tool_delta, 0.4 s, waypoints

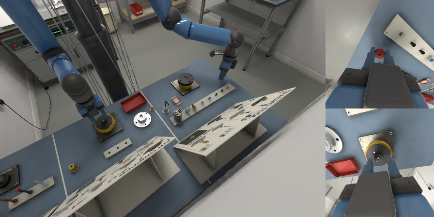R -325 585 363, 0 100 0, -84 0 -55, 42. L 316 637 662, 0 100 0, -54 0 -84, 29. Base. Camera 680, -4 82 57, 100 5 0

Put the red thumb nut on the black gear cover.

R484595479501500495500 L463553444500500493471 B500500500
